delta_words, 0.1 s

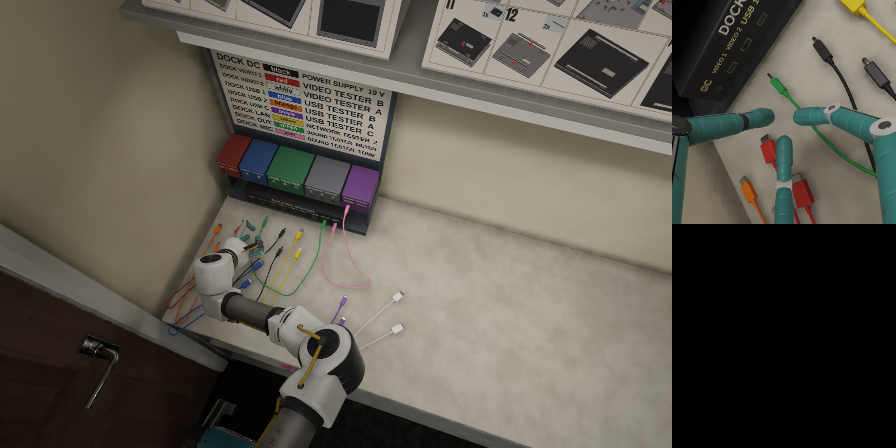R -243 1034 505, 10 72 69, -10 69 -71, 20, tips 0 -16 199, 14 8 199, -14 8 199. Base. Camera 1097, 1 88 47, 100 -1 0

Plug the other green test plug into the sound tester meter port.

R right 3 down 5 away 9 open 1t500500500i500500500m500500500
